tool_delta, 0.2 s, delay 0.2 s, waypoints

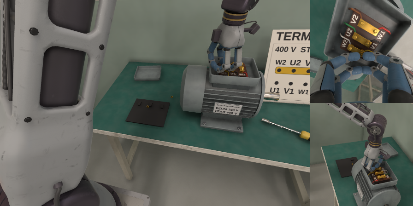R 199 306 487, -4 100 4, 25 5 -97, 5, tips 19 -10 130, 18 11 130, -18 7 130, -18 -5 130. Base. Camera 535, -5 68 73, 100 7 0

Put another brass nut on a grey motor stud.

R501495501514495532495t500502499i500494498m500495498r500504497 B500500500
